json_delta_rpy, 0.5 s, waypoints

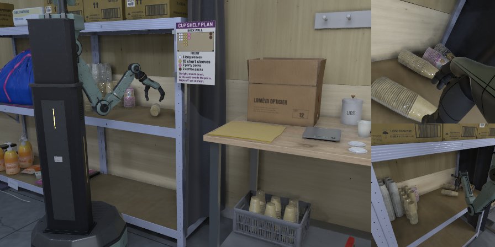R 461 -414 965, 26 4 -96, 18 -98 1, 74, tips 13 10 148, 27 105 150, 5 101 150, -16 98 146. Base. Camera -1814 -900 1326, 97 11 -23, 11 -99 -1

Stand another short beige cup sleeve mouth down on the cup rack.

{"arm": {"position": {"x": 1.0, "y": -1.4, "z": -15.1}, "rotation": {"roll": 0.1, "pitch": 0.5, "yaw": -1.2}, "thumb": {"thumb_x": 3.0, "thumb_y": -0.4, "thumb_z": 0.5}, "index": {"index_x": 0.0, "index_y": -1.0, "index_z": 0.0}, "middle": {"middle_x": 0.0, "middle_y": 1.4, "middle_z": 0.0}, "ring": {"ring_x": 0.0, "ring_y": 2.9, "ring_z": 0.0}}}
